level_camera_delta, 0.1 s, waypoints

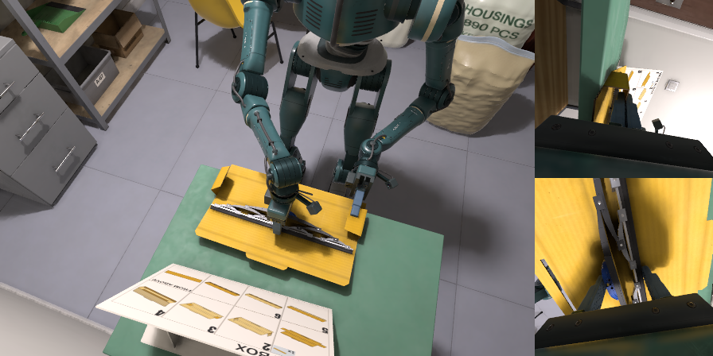R 4 847 348, -5 99 -13, -34 -14 -93, 62. L 201 838 359, -34 1 -94, 0 -100 0, 1. Base. Camera 871, -3 87 49, 100 4 0

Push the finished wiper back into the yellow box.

R503501508503500499497 L500500500502500499499 B500500500
